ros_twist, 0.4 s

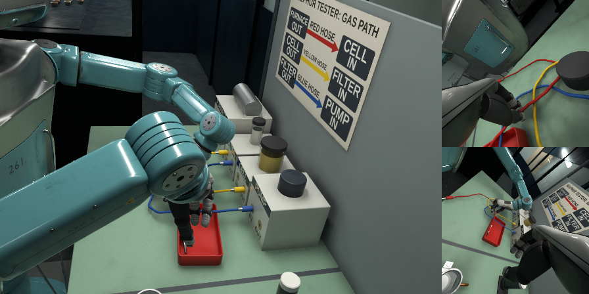R 568 -236 251, 15 -2 -99, 16 99 0, 30, tips 15 24 124, 21 69 125, 4 69 125. L 477 90 41, 4 -9 -100, 93 37 0, 0, tips 16 -39 125, 22 -51 126, 4 -52 126. Base. Camera 600 -660 656, -1 86 -51, 99 8 11

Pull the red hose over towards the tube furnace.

right_twist: {linear: {x: 0.000, y: 0.000, z: 0.000}, angular: {x: 0.00, y: 0.00, z: 0.00}}
right_gripper: {position: 0.031}
right_thumb: {thumb_x: 0.000, thumb_y: 0.000, thumb_z: 0.000}
right_index: {index_x: 0.000, index_y: 0.000, index_z: 0.000}
right_middle: {middle_x: 0.000, middle_y: 0.000, middle_z: 0.000}
left_twist: {linear: {x: -0.004, y: 0.012, z: 0.069}, angular: {x: -0.35, y: -0.14, z: 0.05}}
left_gripper: {position: 0.000}
left_thumb: {thumb_x: 0.000, thumb_y: 0.000, thumb_z: 0.000}
left_index: {index_x: 0.000, index_y: 0.000, index_z: 0.000}
left_middle: {middle_x: 0.000, middle_y: 0.000, middle_z: 0.000}
cmd_vel: {linear: {x: 0.000, y: 0.000}, angular: {z: 0.000}}
